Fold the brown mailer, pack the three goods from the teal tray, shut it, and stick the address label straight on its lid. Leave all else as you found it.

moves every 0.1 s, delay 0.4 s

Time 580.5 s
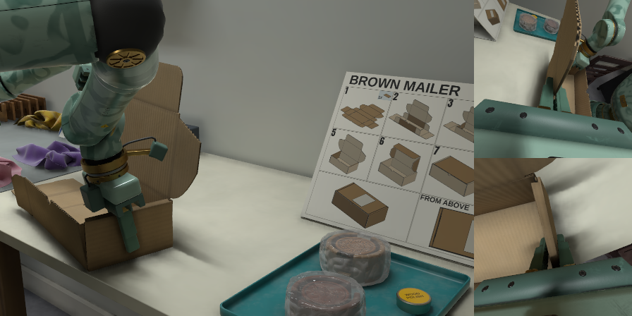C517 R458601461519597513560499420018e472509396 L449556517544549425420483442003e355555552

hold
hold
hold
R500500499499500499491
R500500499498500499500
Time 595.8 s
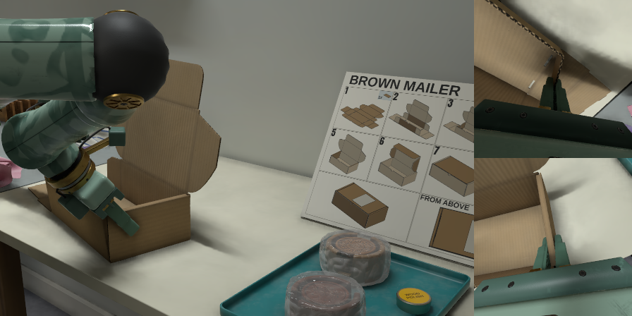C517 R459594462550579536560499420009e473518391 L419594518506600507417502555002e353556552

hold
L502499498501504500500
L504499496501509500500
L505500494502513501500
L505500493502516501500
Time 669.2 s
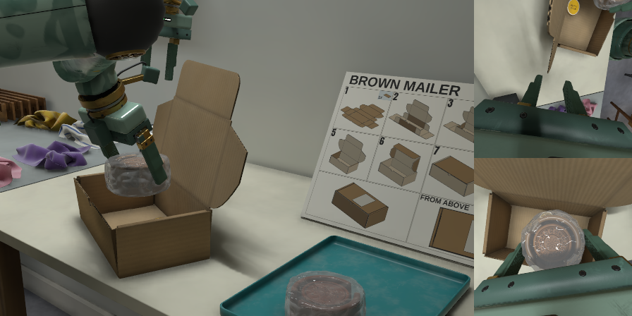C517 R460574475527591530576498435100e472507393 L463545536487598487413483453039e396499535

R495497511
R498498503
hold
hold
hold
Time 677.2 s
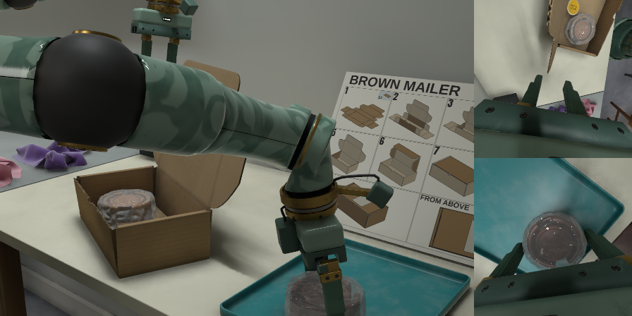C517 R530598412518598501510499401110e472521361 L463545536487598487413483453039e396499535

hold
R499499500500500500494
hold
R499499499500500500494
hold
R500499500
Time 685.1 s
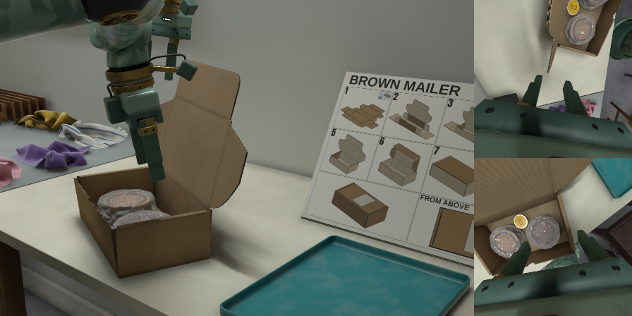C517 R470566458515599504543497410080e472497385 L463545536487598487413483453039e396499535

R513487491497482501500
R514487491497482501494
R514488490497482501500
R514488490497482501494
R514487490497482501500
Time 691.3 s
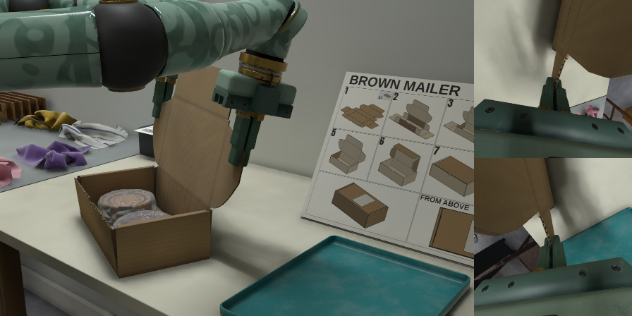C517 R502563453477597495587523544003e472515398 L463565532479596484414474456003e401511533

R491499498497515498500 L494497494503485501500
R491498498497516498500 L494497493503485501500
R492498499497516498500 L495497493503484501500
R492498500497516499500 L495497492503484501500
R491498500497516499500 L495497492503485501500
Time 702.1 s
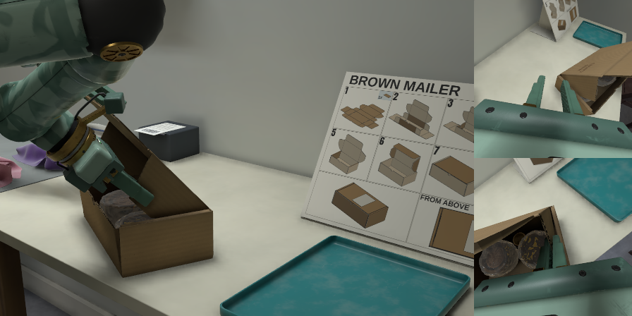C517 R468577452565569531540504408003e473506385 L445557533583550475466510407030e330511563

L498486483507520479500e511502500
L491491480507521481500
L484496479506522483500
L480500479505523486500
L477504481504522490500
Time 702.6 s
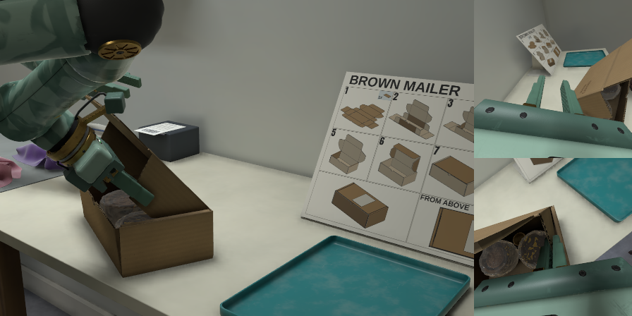C517 R468577452565569531540504408003e473505385 L452546528588517455452541422030e336509563

L475505484503521492500e511499500
L475506487502519494500
L478506490501516496500
L481505493500514498500
L486504496500510499500
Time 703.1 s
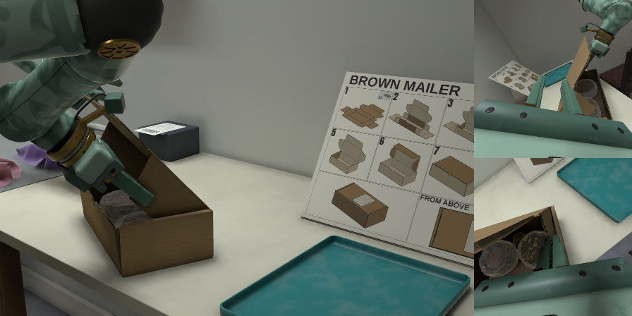C517 R468577452565569531540504408003e473505385 L442546517564502424439562450030e341512563

L492502498500506500500
L496500499500502500500
hold
hold
hold
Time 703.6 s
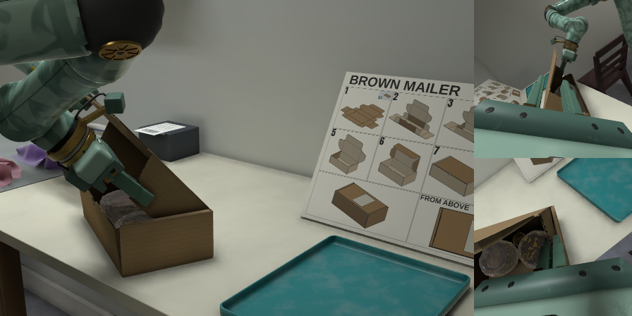C517 R468577452565569531540504408003e473506385 L431549513543500410432566468030e344512563

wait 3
L500499500
hold
hold
L506499491500500500496
L512499483500500501491e510503499
L512499479
L510499479500500501495e507508500
L510499478
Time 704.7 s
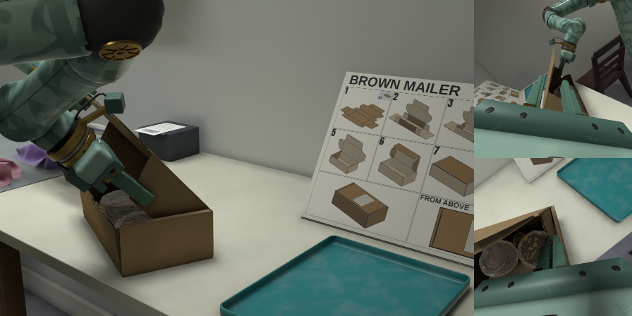C517 R468577452565569531540504408003e473506385 L431549513543500410432566468030e345512563

L509499481e507510500
L505499488
L501500496
hold
hold
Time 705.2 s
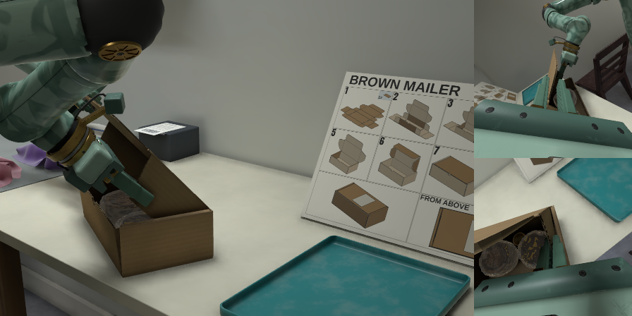C517 R468577452565569531540504408003e473506385 L437548502542501409431565469016e350515563

L500500500500500500496
hold
L499499500500500500497
hold
L500500500500500500497
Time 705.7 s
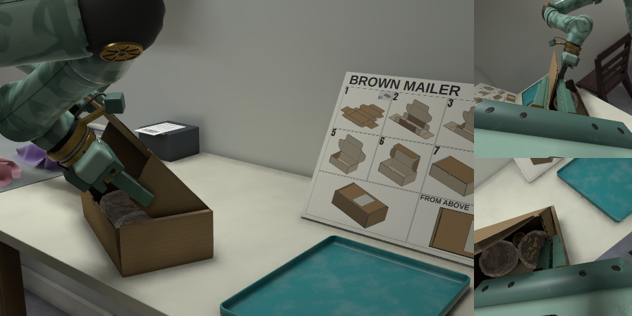C517 R468577452565569531540504408003e473506385 L439548499542501409431565468015e351516563

hold
hold
hold
L500499499500500499497
hold
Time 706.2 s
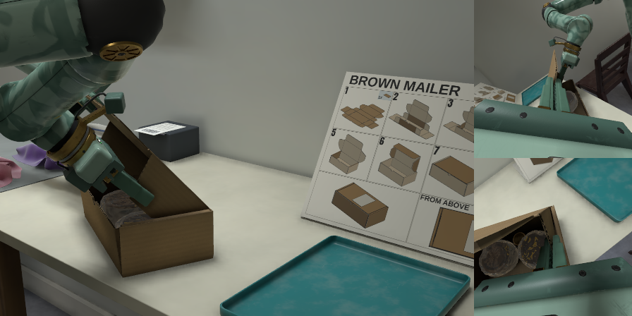C517 R468577452565569531540504408003e473506385 L438548499542501409431565468003e351516563

L500499499500500500500
L500499499500500500506
hold
hold
hold
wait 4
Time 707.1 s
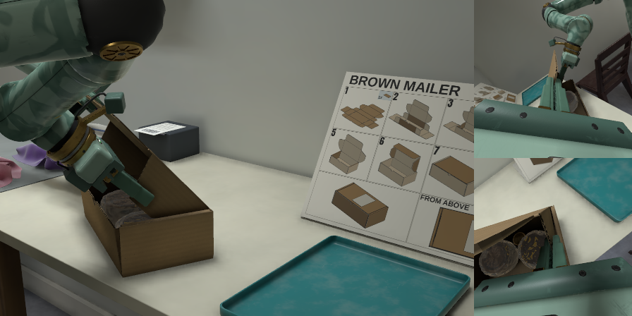C517 R468577452565569531540504408003e473506385 L439548499542501409431565468002e351517563

R500500500501500500517
hold
hold
hold
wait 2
R497500498499500501500
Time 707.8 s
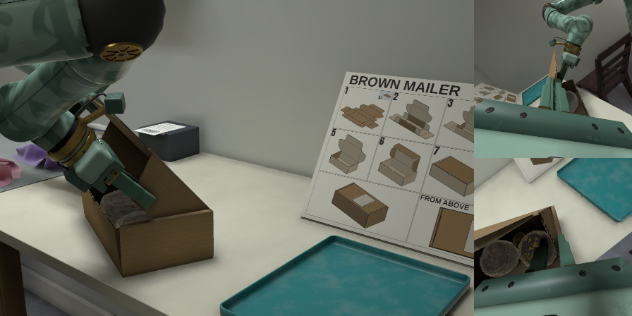C517 R468577452565569531540504408020e473506385 L439548499543501409431565468002e351517563

R492501495498500504500e500502497
R486502493497500507500e501506493
R480504490495500510500
R482505488495497509500
R490503489496494507500
R498501489497491504500
R504500489499488502500
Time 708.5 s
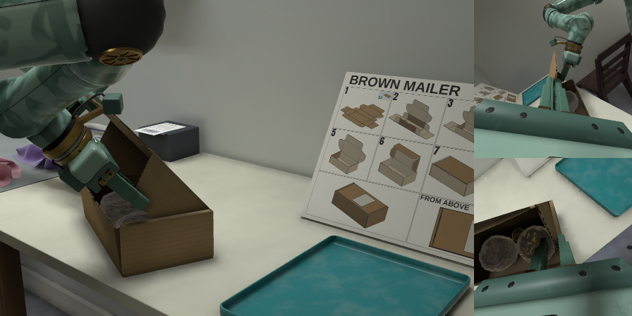C517 R465578451561574529539504408020e474507383 L439548499543501409431565468002e351516562

R506499489499487501500
R506498489499487501500
R506498490500487501503
R506499489500486501500
R506499488499487501495
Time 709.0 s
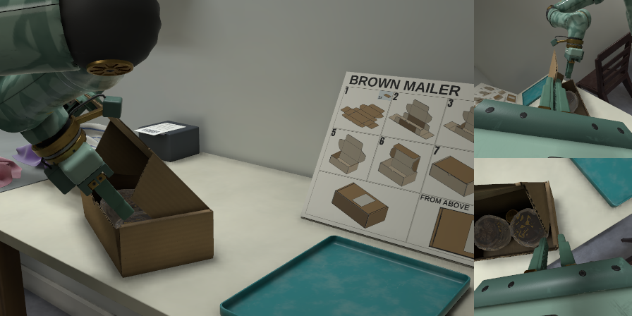C517 R461579445548582531551503414020e474508372 L439548499543501409431565468002e351516562

R507498489498487501500
R512495490498489502491
R519490489497493503500
R520489490496496502500
R516491492497497502500
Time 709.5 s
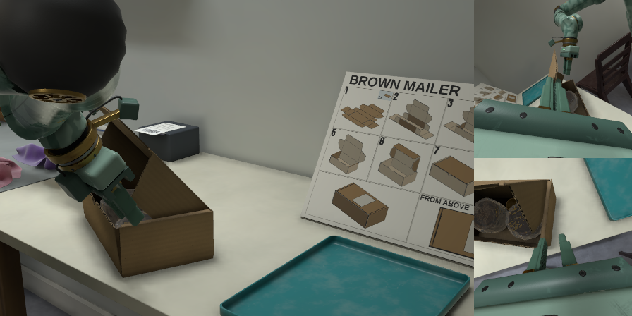C517 R465579438536583542573503431018e468510349 L439548499543501409431565468002e351516562

R510494494
R504497497499500500500
R500499499499500500503
hold
R500500500500500500495
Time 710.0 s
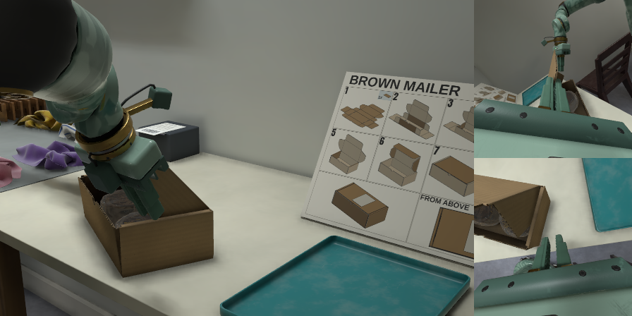C517 R474574433528587541580503440012e464507340 L439548499543501409431565468002e351516562

hold
hold
hold
hold
hold
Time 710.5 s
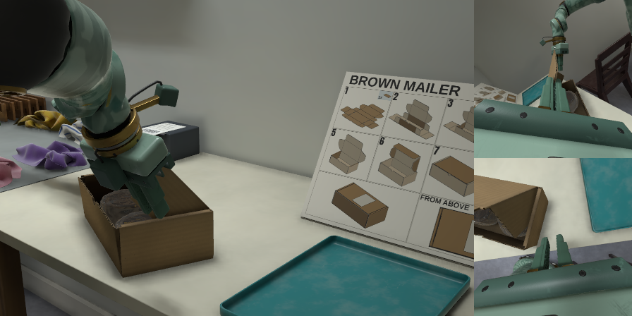C517 R474574433528587540580503440010e464507341 L439548499543501409431565468002e351516562

R499500499
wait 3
L499501499501500497500
L497502498503500493500
L496505497505500490500
L495506497507500487500
L496507497508500485500
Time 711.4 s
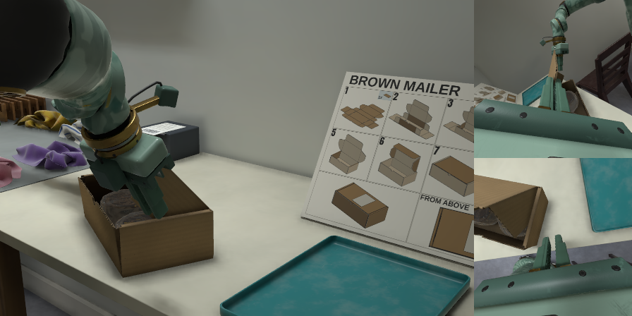C517 R474574433528587540580503440010e464507340 L439548499543501410431566468002e351517562

L496507498508500484500
L496507498508500484500
L496507498508500484500
L496507499508500484506
L497507500508500484500
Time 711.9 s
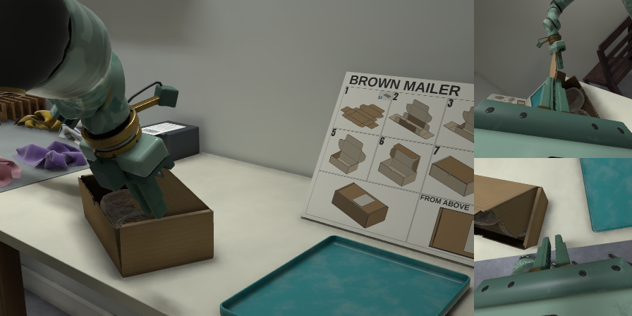C517 R474574432528587540580503440010e464507340 L436551498543501410446580475002e349520563

L497508499508500484506
L497508499508499484500
L498508499508499483506
L498509500508499484500
L499509500508500484506e500505499
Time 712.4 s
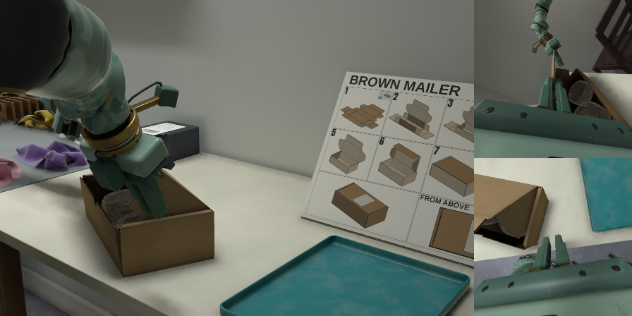C517 R474574432528587540580503440010e464507340 L433555497542501409475596490005e347525563

L500509501509499483500
R500500500 L500509500508499484506
L499508500508499484500
L500508500508500483500
L500508501508500484500
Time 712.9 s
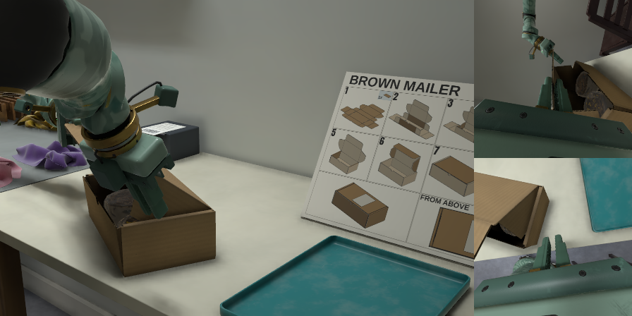C517 R474574432528587540580503440010e464506340 L432560496543501410505600504007e346529562

L500508501508499484500
L501508501508499483500
L501508501508499484506
L502508501509499484500e503504499
L503507501509500484500
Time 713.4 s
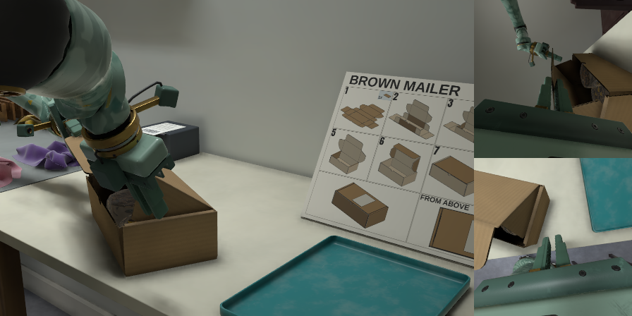C517 R474574432528587540580503440010e464506340 L431565496543502410531593517008e346533561

L503507501508500484500
L503508501508499484500
L503508501508499483500
L504506502508499485500
L503505502507499487500
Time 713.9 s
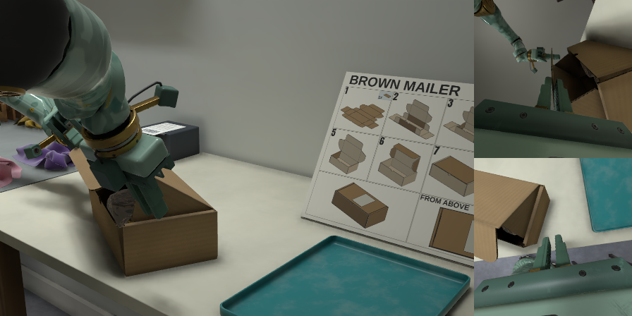C517 R474574432528587540580503440010e464507340 L432569496544502410558576530008e346536561

L503504501505500489500
L503503501504500493500
L502501500503499496500
hold
L500500500
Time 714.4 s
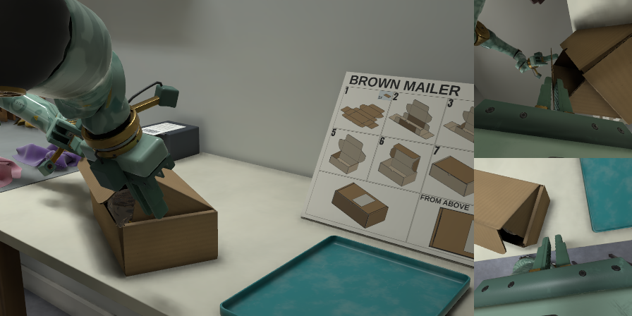C517 R474574433528587540580503440010e464506340 L434574497545501411576552539008e347541559

hold
L500500500500500500490
hold
hold
hold
hold
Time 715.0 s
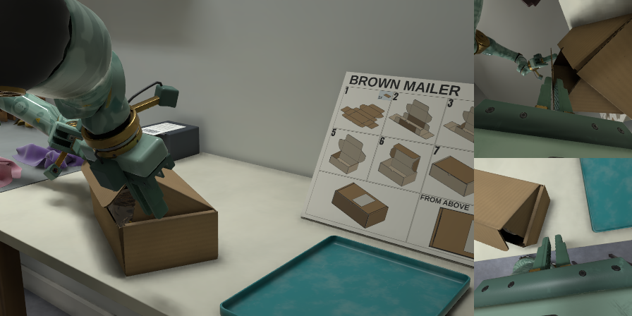C517 R474574432528587540580503440010e464506340 L434575497545501411580545540008e348542559

hold
hold
hold
hold
hold
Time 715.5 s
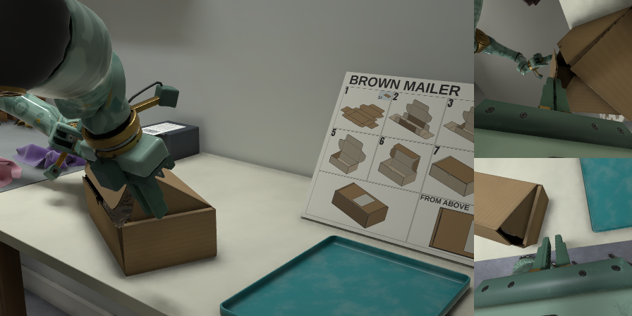C517 R474574433528587540580503440010e464506340 L435575498545501411579546540002e348542559

L500500499502500497500
L500500500503500495500
L500501500504500494500
L501502500504500493500
L501503499504500493500
L500504499504500494500
L499504499504500494500
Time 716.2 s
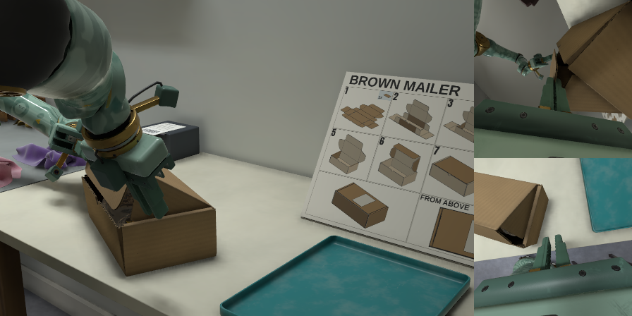C517 R474574433528587540580503440010e464506340 L435575498545500411581541541002e348542559

L499504500503500495500
L499503500503500496500
L500502500502500497500
hold
hold
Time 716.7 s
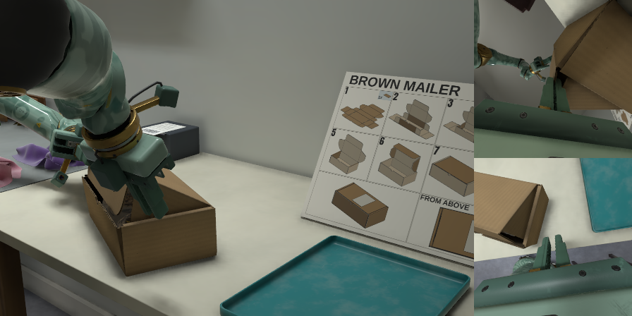C517 R474574433528587540580503440010e464507340 L435578498545500411585529543002e348544558

hold
R499491502498502501503 L499501499502500498500
R498482505496504502490 L499502499502500497500e501498501
R498475509493505503500 L499503500502500497500
R497472514492507504500 L500502500502500497500
R494477523493508504500 L500503500502500497500
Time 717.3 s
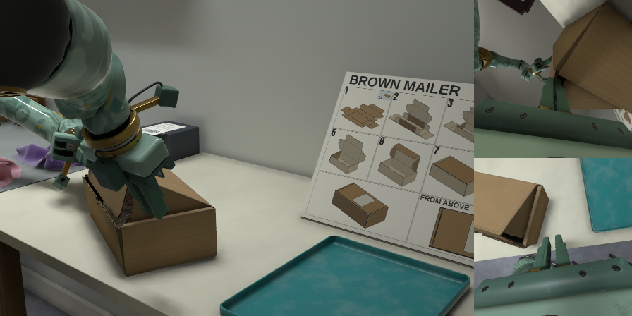C517 R474574433528587540579503439012e464505341 L435578498545500411586527543002e348545558

R490486530493508505500 L499503499502500496500
R486493535494508505500 L499503499502499497500
R484497537495509505500 L499502499502499497500
R484501537496508504500 L499502499502500497500
R484504537497507504500 L499502499502500497500
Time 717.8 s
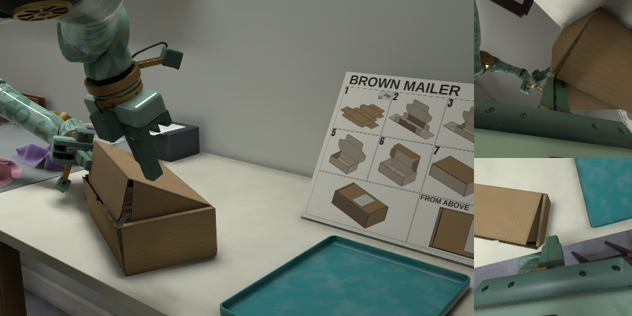C517 R473562440526593527572500431000e467494354 L435580497545500411587523544002e349545558

R484508537498505503500
R484512535499504502500
R485513531500503502500
R486512528501503501500
R489509521
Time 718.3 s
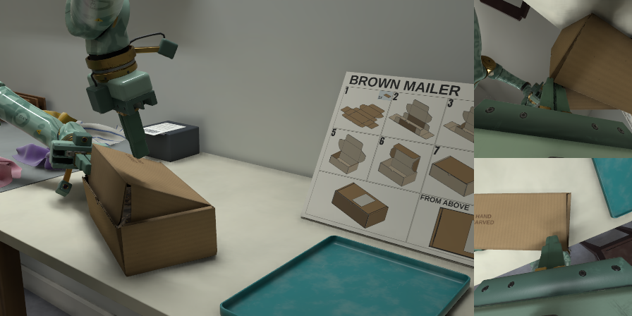C517 R465562460521597514561499420000e467485384 L434582497545500411588518544002e349546557

R493507515500501500500
R497503508
R499501502
hold
hold
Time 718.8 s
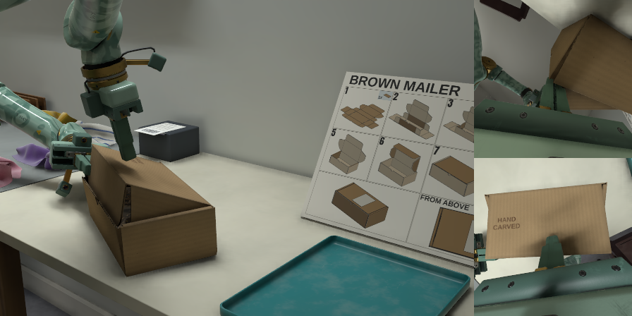C517 R457568477519598511556499417000e464488404 L434582497545500411588518544002e349546557

hold
hold
R498502499
R498504498 L500500500501500499514
L499500500501500499507
R499500499 L498499500
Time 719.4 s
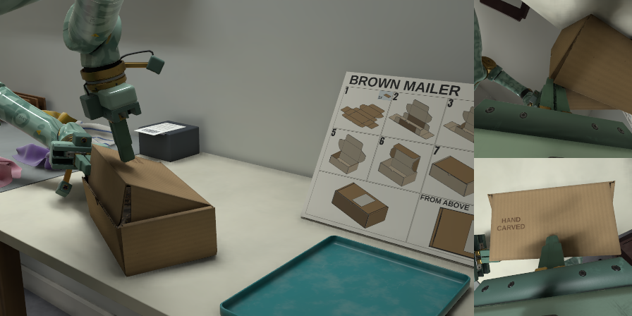C517 R456569479519598511555499417000e463489407 L434582497545500411588518544002e348546557

L498499499
L498499499
hold
L499499500
L497499503
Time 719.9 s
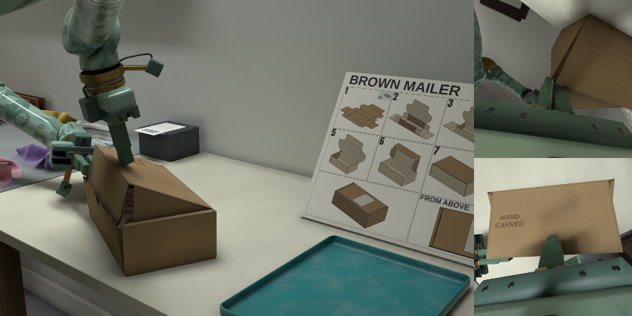C517 R456570478519598511555499417000e463489407 L434582497545500411588517544008e348546557

L495499507
L494499512
L493498516
L492498517
L491498516
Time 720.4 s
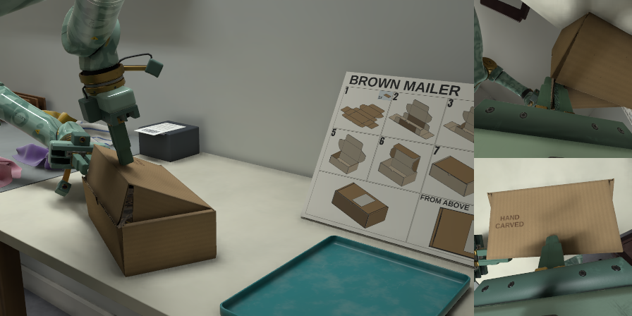C517 R456570478519598511555499417000e463489407 L433581498545501411588517545008e347546558

L492499512
L494500509
hold
L499499501
hold
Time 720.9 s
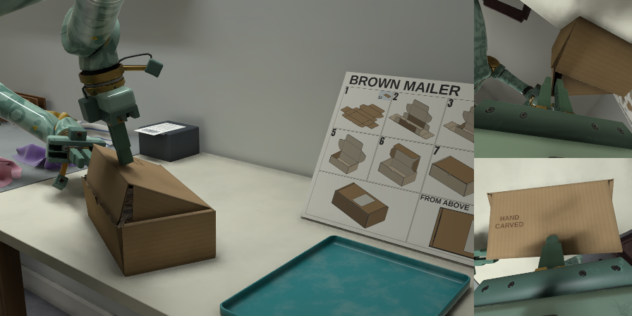C517 R456570478519598511555499417000e463489407 L429581506545501411588517545008e344544559

hold
R500501500 L501496502500498500500
R500503500 L503492505500496500506
R499505500 L504489508500494500500
R497508499 L504487510500493500504
R496511498 L504488511501493500500
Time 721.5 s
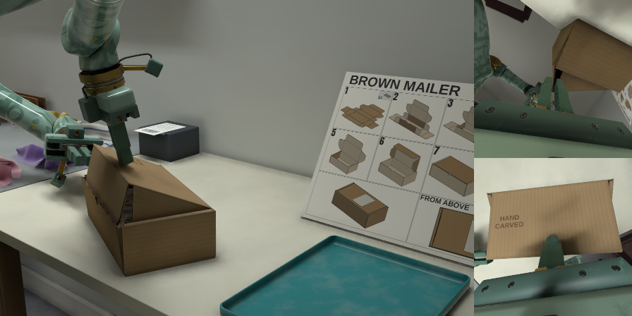C517 R456570478519598511555499417000e463490407 L428580508545501411588517545008e342543559

R497510498e501502503 L504489512501492501500
R497509498 L504490511501492501500
R497508498 L504491511501493501503
R497509498 L505493511502493502500
R498508499 L505493511502492503500
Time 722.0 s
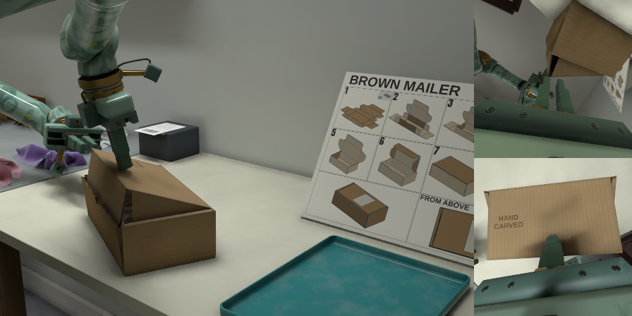C517 R455573478519598511555499417000e464491408 L430575513555501416583517554012e338540560

R498508499 L504493511502492502500
R498508500 L504493512502493502503
R498509500 L505493512502493502500
R498508500 L504494512502493502500
R499508499 L504494513502493503500
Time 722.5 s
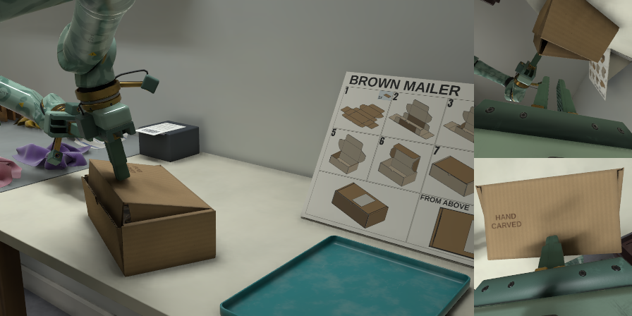C517 R454577478519598511555499417000e464492409 L433571519566506425573518566015e333536561

R499509499 L504493513502492503503
R499508499 L504493512503493502500
R499506500 L505493511503493502500
R500505500 L505493511502493503500
R500504500 L504493511502493503503
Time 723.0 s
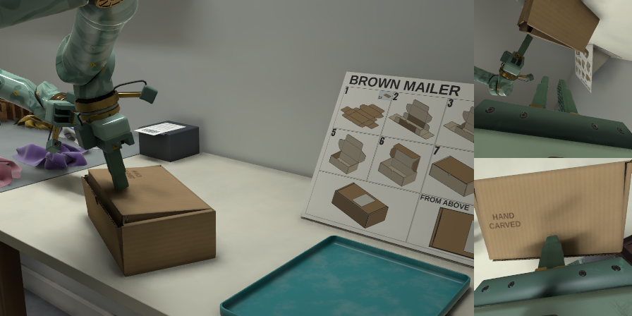C517 R453582477519598511555499417000e464495410 L436567526575512435563518576018e329533561

L503494511502493502500
L503495510502494501500
L503496508502495501500
L502496505501497501500
hold
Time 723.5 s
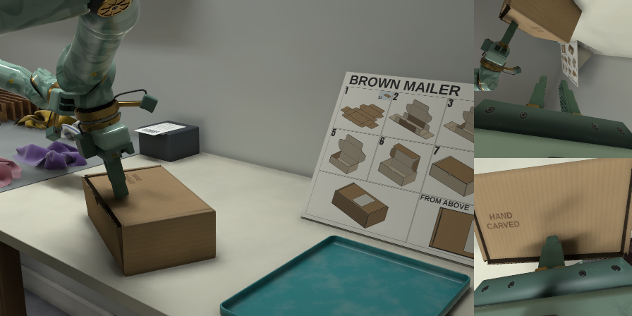C517 R453585477519598511555499417000e464497411 L439564533583518447551517584024e326529561

L500499501500499500500
hold
hold
hold
L500501500501499500500
